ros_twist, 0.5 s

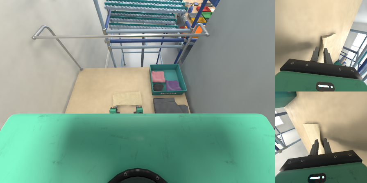R 368 3 41, 73 19 -66, -67 -1 -74, 18. L 363 189 42, 74 2 -67, 67 1 74, 18. Base. Head 0 62. Camera 115 0 832, 47 0 -88, 0 -100 0

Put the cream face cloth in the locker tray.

right_twist: {linear: {x: 0.022, y: 0.034, z: 0.088}, angular: {x: -0.16, y: 0.19, z: 0.09}}
right_gripper: {position: 0.101}
left_twist: {linear: {x: 0.001, y: 0.037, z: 0.047}, angular: {x: 0.00, y: -0.04, z: 0.00}}
left_gripper: {position: 0.050}
cmd_vel: {linear: {x: 0.000, y: 0.000}, angular: {z: 0.000}}
head: {pan: 0.00, tilt: 0.00}
